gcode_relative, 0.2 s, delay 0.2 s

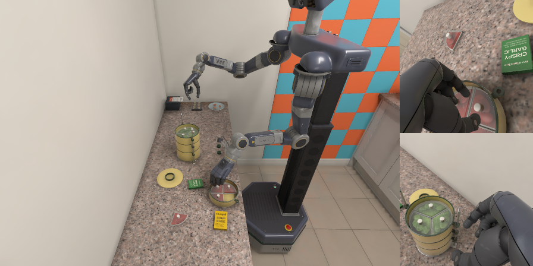R 564 -120 320, -20 42 -88, 90 44 0, 22, tips 15 21 124, 15 72 125, 7 43 74, -10 40 66, -21 39 60. L 431 308 66, 0 0 -100, -77 -64 0, 16, tips 15 -25 124, 15 -69 125, 7 -43 74, -10 -40 66, -21 -39 59. Base. Camera 474 1012 872, 4 -81 -58, -100 -3 -3

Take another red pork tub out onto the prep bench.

T1 G91 G1 X0.0 Y0.0 Z0.0 A0.0 B0.0 C0.0 S21.9
T2 G91 G1 X0.2 Y1.5 Z-0.6 A0.0 B0.0 C0.0 S15.6
